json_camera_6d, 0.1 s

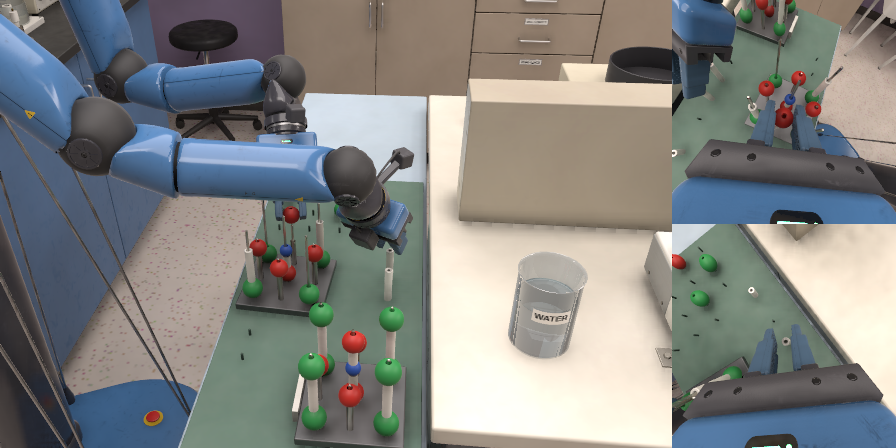R 87 27 1066, 32 40 86, 84 30 -45, 23. L -71 -20 1066, 7 98 -18, -100 6 -6, 26. Base. Camera 714, -2 -82 -57
{"right": {"position": [0.087, 0.027, 1.066], "rotation": [0.438, -0.867, 0.237, 0.839, 0.301, -0.453], "gripper": 0.023}, "left": {"position": [-0.071, -0.020, 1.066], "rotation": [0.048, -0.182, -0.982, -0.996, 0.060, -0.060], "gripper": 0.026}, "base": [0.000, 0.000, 0.000]}

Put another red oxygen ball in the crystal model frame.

{"right": {"position": [0.087, 0.039, 1.074], "rotation": [0.437, -0.867, 0.237, 0.839, 0.299, -0.454], "gripper": 0.023}, "left": {"position": [-0.071, -0.014, 1.070], "rotation": [0.048, -0.182, -0.982, -0.996, 0.061, -0.060], "gripper": 0.017}, "base": [0.000, 0.000, 0.000]}
